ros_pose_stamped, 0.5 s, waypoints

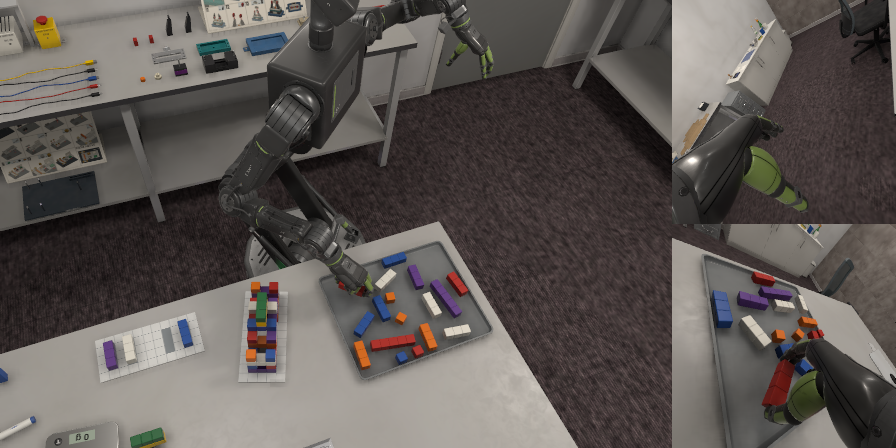R 313 -351 52, 0 0 -100, 100 3 0, 69, tips 15 4 125, 24 88 125, 6 89 125, -10 40 59, -21 40 54. L 367 345 367, 0 0 -100, -100 0 0, 96, tips 15 12 123, 21 -106 124, 4 -106 125, -13 -107 122, -28 -104 102. Base. Camera 542 -1142 1469, -21 55 -81, 90 42 6
right_pose: {position: {x: 0.3129, y: -0.3508, z: 0.0522}, orientation: {x: 0.695, y: 0.719, z: 0.002, w: 0.000}}
right_gripper: {position: 0.0691}
right_thumb: {thumb_x: 0.0154, thumb_y: 0.0045, thumb_z: 0.1247}
right_index: {index_x: 0.0236, index_y: 0.0884, index_z: 0.1254}
right_middle: {middle_x: 0.0061, middle_y: 0.0886, middle_z: 0.1250}
right_ring: {ring_x: -0.0097, ring_y: 0.0400, ring_z: 0.0590}
right_little: {little_x: -0.0213, little_y: 0.0400, little_z: 0.0537}
left_pose: {position: {x: 0.3674, y: 0.3446, z: 0.3665}, orientation: {x: 0.707, y: -0.707, z: 0.000, w: 0.001}}
left_gripper: {position: 0.0960}
left_thumb: {thumb_x: 0.0150, thumb_y: 0.0120, thumb_z: 0.1231}
left_index: {index_x: 0.0211, index_y: -0.1056, index_z: 0.1242}
left_middle: {middle_x: 0.0040, middle_y: -0.1062, middle_z: 0.1253}
left_ring: {ring_x: -0.0126, ring_y: -0.1069, ring_z: 0.1215}
left_little: {little_x: -0.0282, little_y: -0.1044, little_z: 0.1022}
base: {forward: 0.0000, left: 0.0000, turn_left: 0.000}

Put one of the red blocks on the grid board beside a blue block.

right_pose: {position: {x: 0.2507, y: -0.4085, z: 0.1308}, orientation: {x: 0.731, y: 0.682, z: -0.001, w: 0.000}}
right_gripper: {position: 0.0541}
right_thumb: {thumb_x: 0.0172, thumb_y: 0.0362, thumb_z: 0.1206}
right_index: {index_x: 0.0226, index_y: 0.0718, index_z: 0.1245}
right_middle: {middle_x: 0.0056, middle_y: 0.0724, middle_z: 0.1225}
right_ring: {ring_x: -0.0098, ring_y: 0.0410, ring_z: 0.0569}
right_little: {little_x: -0.0215, little_y: 0.0416, little_z: 0.0506}
left_pose: {position: {x: 0.3672, y: 0.3443, z: 0.3667}, orientation: {x: 0.707, y: -0.707, z: 0.000, w: 0.001}}
